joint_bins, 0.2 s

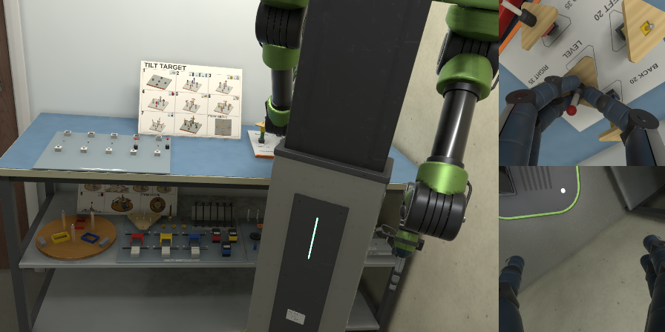R joints 0 -47 123 0 -104 0, 128 -221 758, 21 0 -98, 98 0 21, 126, tips 0 -75 146, 12 74 147, -12 74 147. L joints 3 26 94 -34 -103 -125, 606 300 983, -4 -7 -100, 32 94 -7, 2, tips 0 9 143, 12 -10 145, -12 -9 146. Torso joints 653. Base. Camera -1010 -96 1509, 86 28 -42, 36 -93 12

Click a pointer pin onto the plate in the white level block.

128 128 128 128 128 128 255 128 128 128 128 128 128 128 128 128 129 128 131 130 129 124 0 128 128 128 128 128 128 128 128 128 128 128 128 128
